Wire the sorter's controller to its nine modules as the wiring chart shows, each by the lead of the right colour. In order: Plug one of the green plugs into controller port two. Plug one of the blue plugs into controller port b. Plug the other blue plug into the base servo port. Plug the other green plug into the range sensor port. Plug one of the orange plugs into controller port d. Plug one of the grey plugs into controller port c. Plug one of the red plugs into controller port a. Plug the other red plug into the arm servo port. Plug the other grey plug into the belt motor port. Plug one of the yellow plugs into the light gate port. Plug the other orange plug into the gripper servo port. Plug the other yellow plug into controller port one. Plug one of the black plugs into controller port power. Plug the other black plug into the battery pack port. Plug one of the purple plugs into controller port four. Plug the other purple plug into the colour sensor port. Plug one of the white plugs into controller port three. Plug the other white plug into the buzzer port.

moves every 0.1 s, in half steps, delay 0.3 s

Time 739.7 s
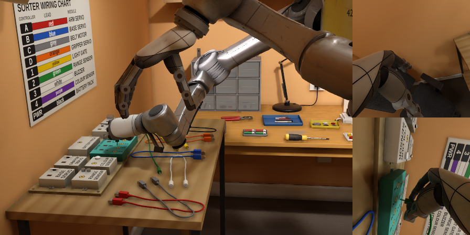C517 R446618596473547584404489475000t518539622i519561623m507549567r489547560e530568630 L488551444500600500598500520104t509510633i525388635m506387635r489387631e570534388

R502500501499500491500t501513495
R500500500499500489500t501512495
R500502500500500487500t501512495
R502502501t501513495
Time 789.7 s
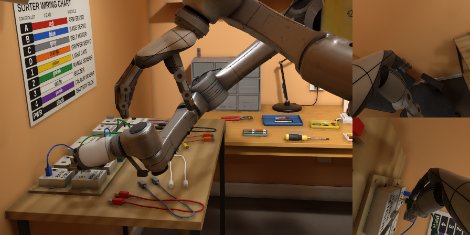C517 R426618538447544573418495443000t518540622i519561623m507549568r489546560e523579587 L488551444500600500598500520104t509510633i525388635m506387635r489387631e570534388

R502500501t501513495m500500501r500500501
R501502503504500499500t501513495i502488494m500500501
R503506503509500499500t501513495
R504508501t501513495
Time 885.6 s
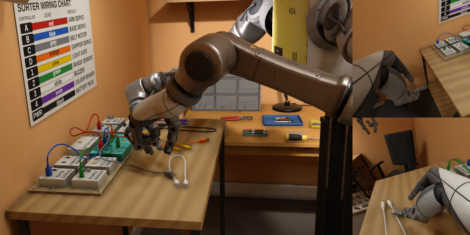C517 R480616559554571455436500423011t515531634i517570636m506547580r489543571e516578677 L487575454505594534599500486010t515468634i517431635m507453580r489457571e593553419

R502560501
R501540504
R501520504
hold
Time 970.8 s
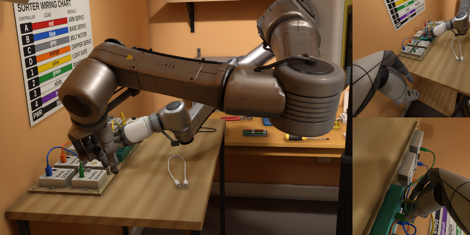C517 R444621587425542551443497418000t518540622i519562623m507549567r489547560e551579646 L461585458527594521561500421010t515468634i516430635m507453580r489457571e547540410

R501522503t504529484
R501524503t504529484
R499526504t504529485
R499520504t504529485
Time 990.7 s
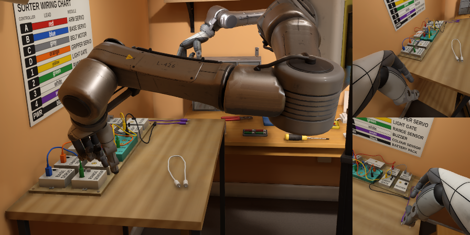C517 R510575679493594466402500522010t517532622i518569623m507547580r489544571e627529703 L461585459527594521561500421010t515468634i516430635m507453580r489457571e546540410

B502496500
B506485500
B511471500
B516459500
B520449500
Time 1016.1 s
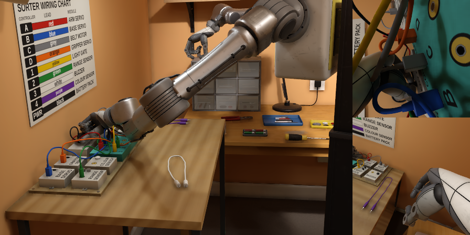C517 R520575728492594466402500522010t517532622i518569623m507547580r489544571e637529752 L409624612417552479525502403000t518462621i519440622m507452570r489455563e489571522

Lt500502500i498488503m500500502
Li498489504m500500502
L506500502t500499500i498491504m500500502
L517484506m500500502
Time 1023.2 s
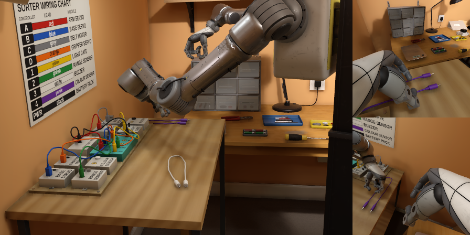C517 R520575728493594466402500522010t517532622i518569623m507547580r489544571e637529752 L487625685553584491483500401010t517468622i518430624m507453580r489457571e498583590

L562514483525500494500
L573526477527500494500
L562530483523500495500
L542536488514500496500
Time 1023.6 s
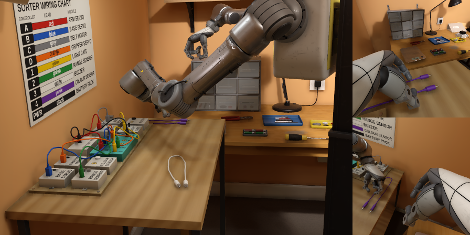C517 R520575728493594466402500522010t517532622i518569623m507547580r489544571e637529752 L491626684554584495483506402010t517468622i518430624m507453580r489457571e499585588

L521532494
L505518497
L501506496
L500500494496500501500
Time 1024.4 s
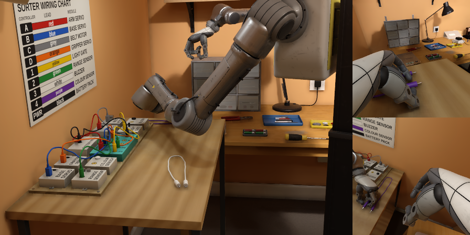C517 R520575728493594466402500522010t517532622i518569623m507547580r489544571e637529752 L502634682556582506483518403009t517467622i518430624m507453580r489457571e509597578

L499500497482500503500
L501500498489500503500t499503501
hold
L501500496
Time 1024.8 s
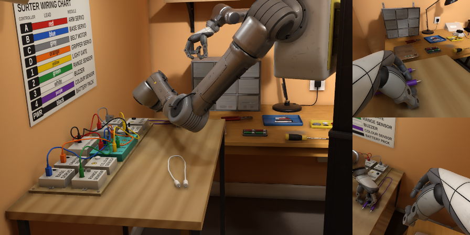C517 R520575728493594466402500522010t517532622i518569623m507547580r489544571e637529752 L502635681555584493483503401009t517467622i518430624m507453580r489457571e507595580

hold
L501496496
L501480496
L501460498
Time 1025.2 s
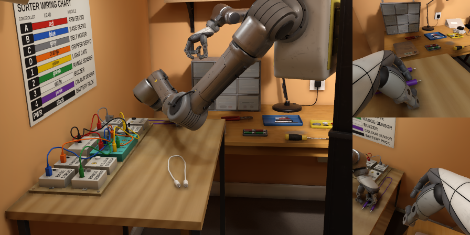C517 R520575728493594466402500522010t517532622i518569623m507547580r489544571e637529752 L502635681554584490483500401010t517468622i518430624m507453580r489457571e506594582

L489436501t500499500
L476426503
L456438505
L443458507
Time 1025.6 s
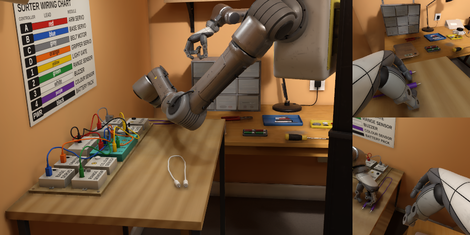C517 R520575728493594466402500522010t517532622i518569623m507547580r489544571e637529752 L502630681554584491483500401012t516470623i518430624m507453580r489457571e505593581

L443476509
L452484505
L474490502
hold
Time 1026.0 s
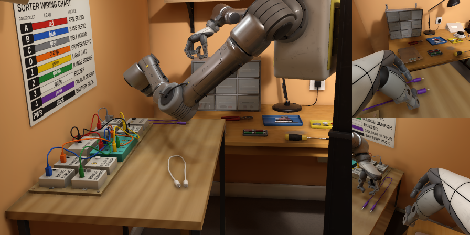C517 R520575728493594466402500522010t517532622i518569623m507547580r489544571e637529752 L492619682554584491483500401011t516469623i518430624m507453580r489457571e499587584

hold
hold
L530502493513500498500
L560508490524500497500
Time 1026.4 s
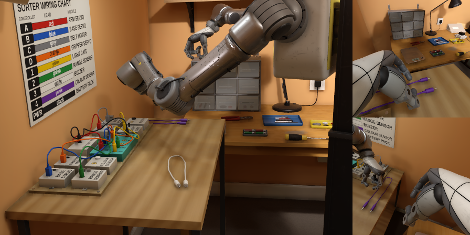C517 R520575728493594466402500522010t517532622i518569623m507547580r489544571e637529752 L487617683554584491483500401011t516469623i518430624m507453580r489457571e496582587

L576526487527500496500
L571546488525500495500
L545562491
L516564497507500498500
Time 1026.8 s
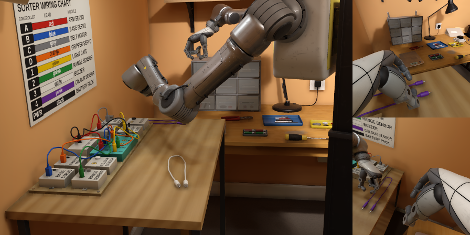C517 R520575728493594466402500522010t517532622i518569623m507547580r489544571e637529752 L495619683554584499483510402011t516469623i518430624m507453580r489457571e499588583

L500552500
L499538497
L499516496500500500500
hold
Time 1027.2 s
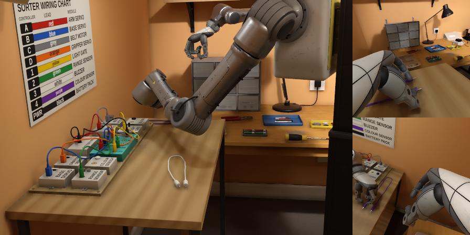C517 R520575728492594466402500522010t517532622i518569623m507547580r489544571e637529752 L502631682556583507483519403011t516469623i518430624m507453580r489457571e508597578

L501502496496500501500t500501500
L501502496491500501500
L500504494484500503500
L500504494480500504500
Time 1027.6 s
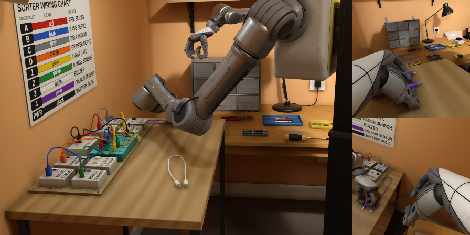C517 R520575728492594466402500522010t517532622i518569623m507547580r489544571e637529752 L502634682556582507483519403009t517467622i518430624m507453580r489457571e509597578

L500502494478500503500t499503502
L499502496482500505500t499504502
L501500496489500503500t499505502
hold
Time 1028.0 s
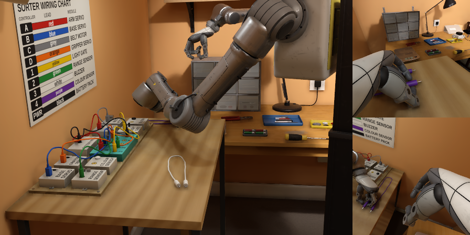C517 R520575728492594466402500522010t517532622i518569623m507547580r489544571e637529752 L502635681555584497483507402008t517466621i518430624m507453580r489457571e507596580

hold
Lt500500501i500502500
Lt501496500i501505500
Lt501495500
Lt501495500i501505500
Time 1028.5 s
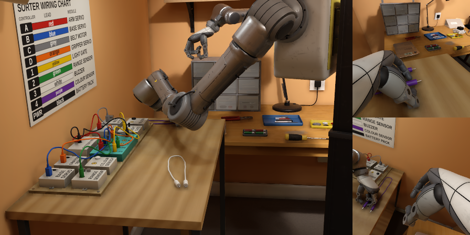C517 R520575728493594466402500522010t517532622i518569623m507547580r489544571e637529752 L502635681554584491483500401010t517468622i518430624m507453580r489457571e506594582

Lt501495500i500505500
Lt501496500i500505500
Lt500499500i500501500
L501500496t501489496i502511494m500500498r500500498
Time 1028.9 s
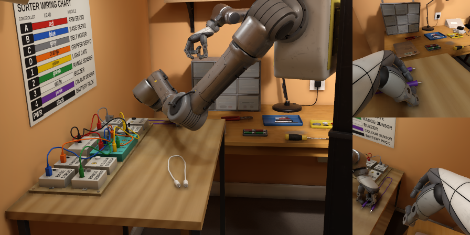C517 R520575728493594466402500522010t517532622i518569623m507547580r489544571e637529752 L501635680554584491483500401004t517464622i519434624m507453580r489457571e506594582

Lt502478490i504521487m500500496r500500497
Lt504471485i506527481r500500497
Lt503474487i505525484m500500497r500500497
L501492498t502478490i504520488m500500497r500500497
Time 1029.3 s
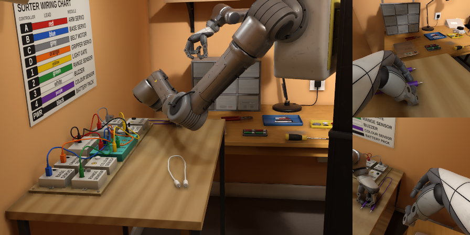C517 R520575728493594466402500522010t517532622i518569623m507547580r489544571e637529752 L502635681554584491483500401000t518461622i519437624m507453580r489457571e506594582

L501482498t501484493i503515492m500500497r500500497
L501468498t501487495i502512495m500500497r500499497
L501460496t501487495m500500497r500499497
L501458496t501487495m500500497r500499497
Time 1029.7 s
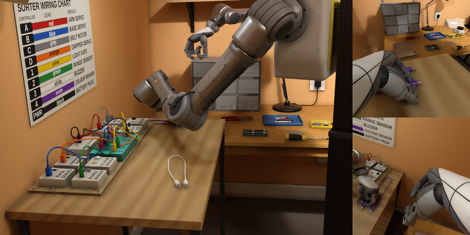C517 R520575728493594466402500522010t517532622i518569623m507547580r489544571e637529752 L502635680554584491483500401000t518460622i519439622m507453575r489457567e506594582

L501464498t501485494i503514493m500500497r500499497
L501478498t501486494m500500497
Lt501487494i502513493m500499498r500499498
Lt501487494m500499498r500498499
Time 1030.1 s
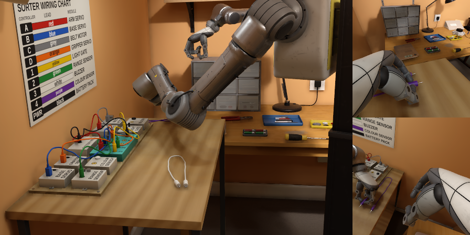C517 R520575728493594466402500522010t517532622i518569623m507547580r489544571e637529752 L502628680553584491483500401000t518460622i519438623m507453571r489456563e504593581

Lt501486494m500499499
Lt501486495
L501492496t501486495
L500472494503504509500t501486495e496498501
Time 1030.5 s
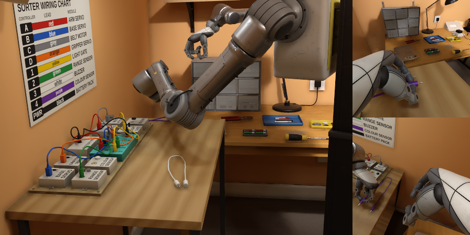C517 R520575728493594466402500522010t517532622i518569623m507547580r489544571e637529752 L502625680554584491483500401000t518460622i520438623m507452568r489454560e504592581

L497448489506506521500t501486495
L495424484507508532500t501485494i503514493
L492406479508512539500t502482492i504517491
L488400471512512542500t502479490i504519488
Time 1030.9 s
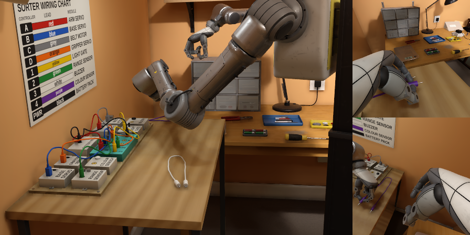C517 R520575728493594466402500522010t517532622i518569623m507547580r489544571e637529752 L501623680552585491482500402000t518460622i519438623m507452568r489453560e503592580

L481406462512512542500t502476488i505522486
L469422446512512542500t503473486i506524484
L457440433512514540500t503471484i506526482
L450464423514512540500t503471484e482490427
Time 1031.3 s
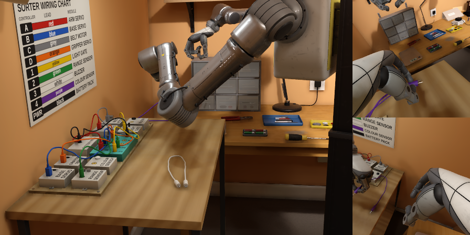C517 R520575728493594466402500522010t517532622i518569623m507547580r489544571e637529752 L499609677531595493476501403000t518460622i519439623m507452568r489453560e497588576

L444480419516512541500t503471484e492498413
L442492414517512539500t503471484e500502403
L442494414517512539500t503471484e506500397
L440494413517512539500t503471484e516502394
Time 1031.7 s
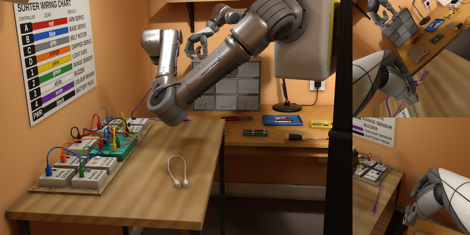C517 R520575728492594466402500522010t517532622i518569623m507547580r489544571e637529752 L489594665497600503467502406000t518460622i519439623m507452568r489453560e491584564

L441494416519512540500t503471485
L442498414519510538500t503471485
L442498414521510538500t503471484
L439498415523510539500t503471484
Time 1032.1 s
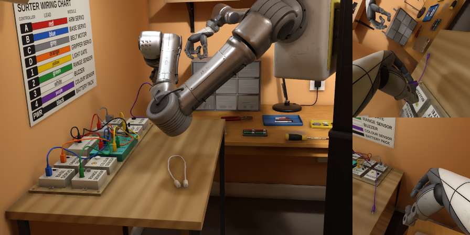C517 R520575728492594466402500522010t517532622i518569623m507547580r489544571e637529752 L476592648470594517458503409000t518460622i519439623m507452568r489453560e493584542

L439502415523510539500t503471484
L441518418522510537500t503471484e562498407
L445540423521508532500t503471484
L458570442517506525500t503471484
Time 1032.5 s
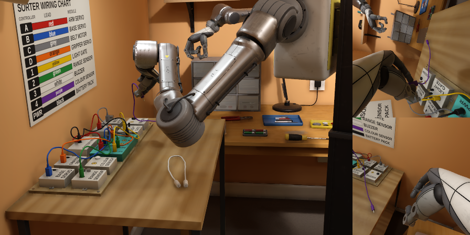C517 R520575728492594466402500522010t517532622i518569623m507547580r489544571e637529752 L463591632448579534450504413000t518460622i519439623m507452568r489453560e501584519

L471592459511504516500t503471484i506526483
L485594476507502511500t503471484
L492582487504500508500t503471484
L498564493503500505500t503471484e519520506
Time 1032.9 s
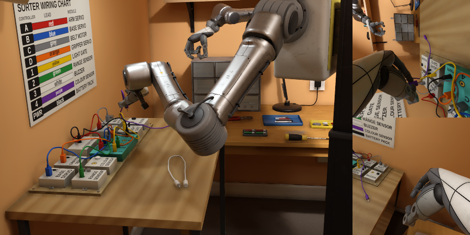C517 R520575728492594466402500522010t517532622i518569623m507547580r489544571e637529752 L451598617435560547444505417000t518460622i519439623m507452568r489453560e513583501

L501546496503500503500t503473487i505525484e513516506
L501522496t502478490i504521488m500499499r500500499e507508504
Lt502483493i503516492m500499498
Lt501486494i502513493m500499499
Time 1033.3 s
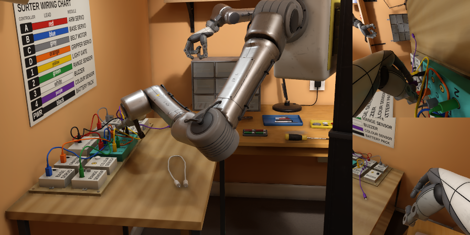C517 R520575728493594466402500522010t517532622i518569623m507547580r489544571e637529752 L448615614432554550443504418000t518460622i519439623m507452568r489453560e519586499

Lt502486494
Lt501485494m500500501
Lt501485494m500501501r500500501
L502498501t501485494
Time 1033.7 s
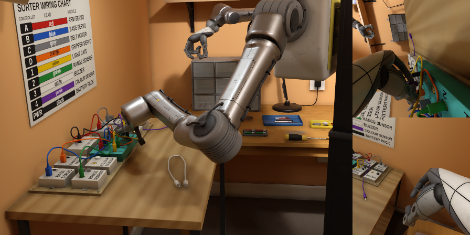C517 R520575728493594466402500522010t517532622i518569623m507547580r489544571e637529752 L448618614432553551443505418000t518460622i520439623m507451566r489453559e520587500

Lt501485494
L502498501t501485494
Lt501485494
Lt501485494
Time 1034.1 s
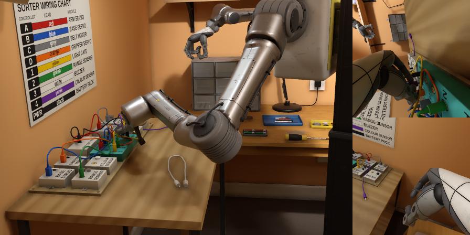C517 R520575728493594466402500522010t517532622i518569623m507547580r489544571e637529752 L448618614432553551443505418000t518460622i519439623m507451567r489453560e520587500

Lt501485494
L503500499499500502500t501485494
L504504499t501485494
L506508500501500503500t501485494
L504508499t501485494
L503508499t501485494
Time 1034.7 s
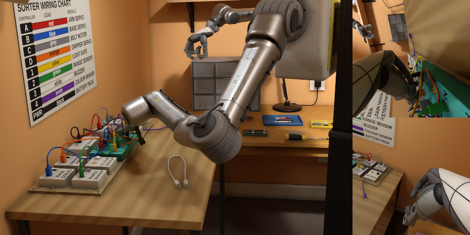C517 R520575728493594466402500522010t517532622i518569623m507547580r489544571e637529752 L448618614432553551443504418000t518460622i519439623m507451567r489453560e520587500

L501508498t501485494
L501508498t501485494
Lt501485494
Lt502482492i503516491
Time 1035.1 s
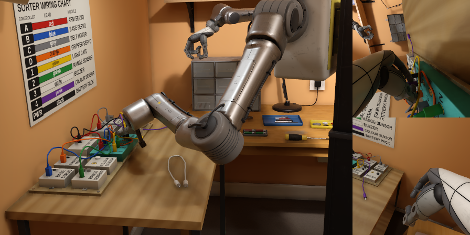C517 R520575728493594466402500522010t517532622i518569623m507547580r489544571e637529752 L449620614431552551443504418000t518460622i519439623m507451567r489453560e521588500

Lt502479490i504519489
Lt502476489i504522487
L502502501t503472485i505525483
L502506501t504469484i506527481
